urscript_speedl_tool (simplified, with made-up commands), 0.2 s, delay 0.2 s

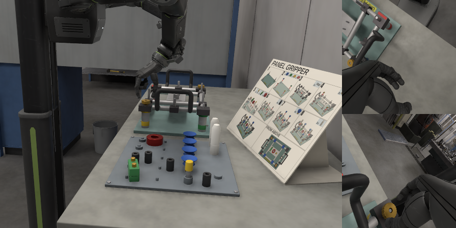R -75 243 1056, 0 100 0, -93 0 -36, 24, tips 13 14 105, 13 64 105, 5 37 62, -8 34 56, -17 32 50. L 32 162 1591, 24 69 68, 3 -71 71, 32, tips 12 -17 104, 20 -61 106, 5 -62 105, -8 -34 55, -18 -33 50. Base. Camera 364, 1 28 96, 100 -5 0

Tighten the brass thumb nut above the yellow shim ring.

right: speedl(in_tool([0.004, 0.003, 0.041, 0.00, 0.00, 0.00]), a=5)
right: rq_move(180)
right: set_thumb([0.000, 0.000, 0.000])
right: set_index([0.000, 0.000, 0.000])
right: set_middle([0.000, 0.000, 0.000])
right: set_ring([0.000, 0.000, 0.000])
right: set_little([0.000, 0.000, 0.000])
left: speedl(in_tool([0.000, 0.000, 0.000, 0.00, 0.00, 0.00]), a=5)
left: rq_move(153)
left: set_thumb([0.000, 0.000, 0.000])
left: set_index([0.000, 0.000, 0.000])
left: set_middle([0.000, 0.000, 0.000])
left: set_ring([0.000, 0.000, 0.000])
left: set_little([0.000, 0.000, 0.000])
set_base([0.000, 0.000, 0.00])
